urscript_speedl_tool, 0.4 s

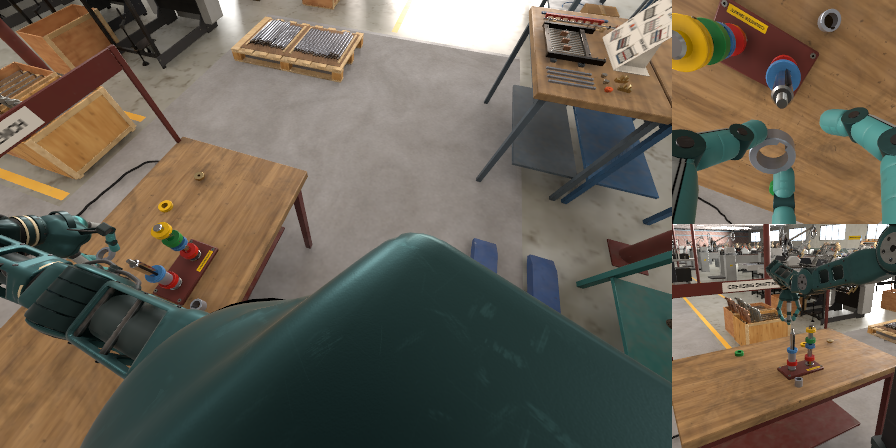R -572 566 224, -1 100 1, -36 1 -93, 48, tips 0 -24 152, 35 20 153, -28 16 154. Base. Camera 853, 0 87 49, 100 0 0

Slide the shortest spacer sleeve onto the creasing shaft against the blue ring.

speedl(in_tool([0.000, 0.006, 0.000, 0.00, 0.00, 0.00]), a=5)
rq_move(198)
set_thumb([0.000, 0.000, 0.000])
set_index([0.000, 0.000, 0.000])
set_middle([0.000, 0.000, 0.000])
set_base([-0.039, 0.000, -0.058])
